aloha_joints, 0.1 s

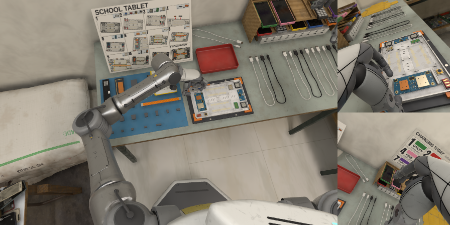R joints 82 81 -42 96 -95 92 -145, 592 -324 465, 0 0 -100, 100 0 0, 104, tips 9 -10 133, 25 112 135, 7 113 135, -11 113 131. L joints 53 35 -55 96 87 -59 -11, 599 -3 47, -26 -16 -95, -30 95 -7, 26, tips 15 -22 123, 17 -80 124, 7 -47 80, -11 -43 71. Torso joints 732. Base. Camera 159 132 956, 36 -1 -93, -6 -100 -1
[0.924, 0.616, -0.956, 1.676, 1.521, -1.022, -0.190, 0.25, 0.015, -0.022, 0.123, 0.017, -0.080, 0.124, 0.007, -0.047, 0.080, -0.011, -0.043, 0.071, 1.437, 1.415, -0.725, 1.678, -1.664, 1.600, -2.539, 1.00, 0.009, -0.010, 0.133, 0.025, 0.112, 0.135, 0.007, 0.113, 0.135, -0.011, 0.113, 0.131, 0.732, 0.000, 0.000, 0.000]

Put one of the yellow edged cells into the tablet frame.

[0.882, 0.671, -0.959, 1.770, 1.366, -0.957, 0.031, 0.33, 0.013, -0.016, 0.124, 0.016, -0.086, 0.126, 0.007, -0.047, 0.080, -0.011, -0.043, 0.070, 1.437, 1.415, -0.725, 1.677, -1.665, 1.600, -2.540, 1.00, 0.009, -0.010, 0.133, 0.025, 0.112, 0.135, 0.007, 0.113, 0.135, -0.011, 0.113, 0.131, 0.732, 0.000, 0.000, 0.000]
